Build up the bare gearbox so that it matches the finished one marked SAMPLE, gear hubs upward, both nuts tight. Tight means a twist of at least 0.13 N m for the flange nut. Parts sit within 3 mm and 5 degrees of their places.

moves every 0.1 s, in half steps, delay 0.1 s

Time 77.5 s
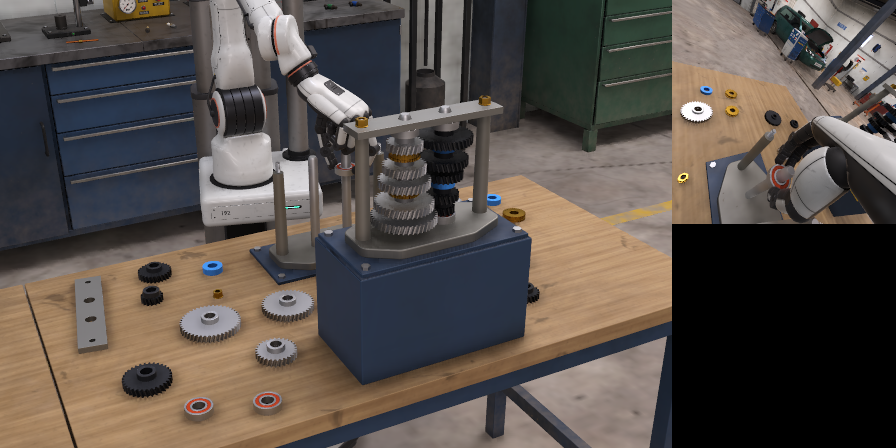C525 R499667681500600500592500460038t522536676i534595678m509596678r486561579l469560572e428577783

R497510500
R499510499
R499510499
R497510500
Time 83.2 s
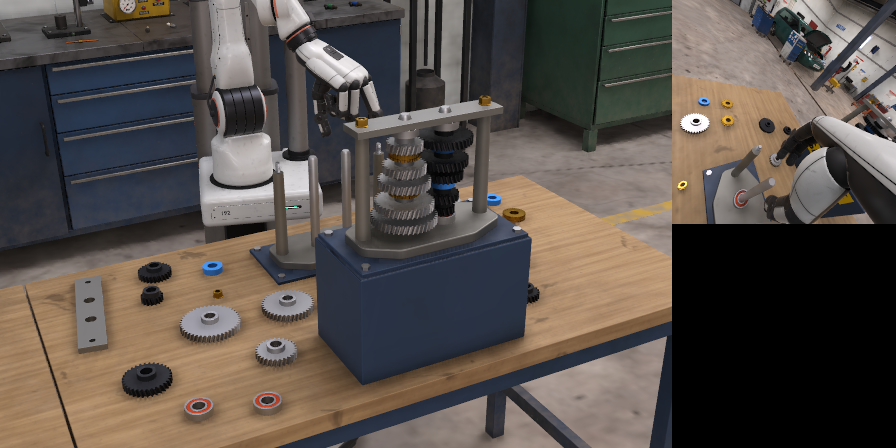C525 R499649682500600500592500460064t522523677i534609678m509608678r486557594l470555584e427578786

R497496473
R494490444
R491490423
R490490411500498500500
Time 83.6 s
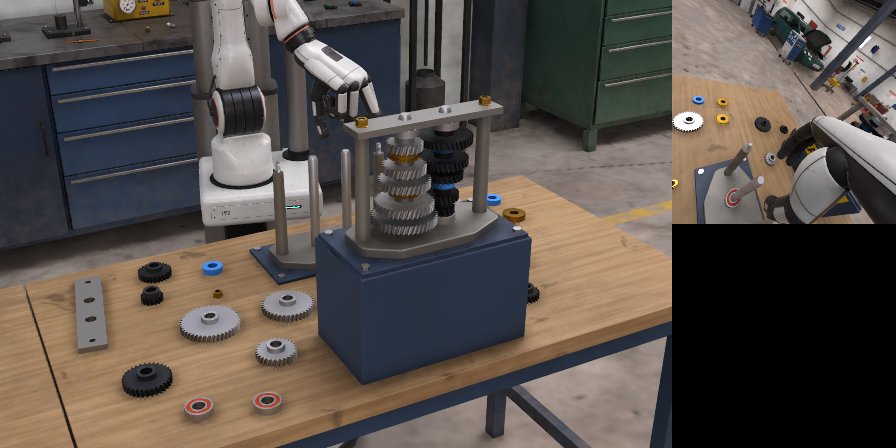C525 R498648674500600500592500460064t522523677i534609678m509608678r486557594l470555584e429577781

R491494407
R493496406500498500500
R491498407
R492502410
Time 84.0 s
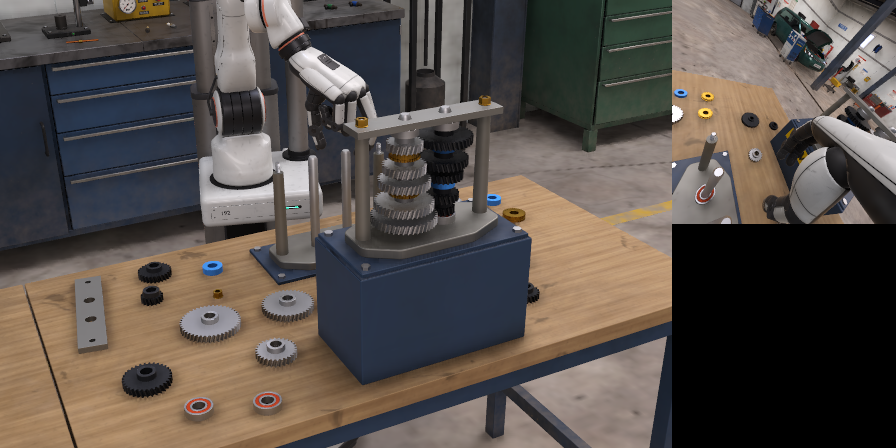C525 R497647653500600501592500462064t522523677i534609678m509608678r486557594l470555584e436576763

R492512413497498500500
R492524415
R493548430499498499500
R493568448497498497500
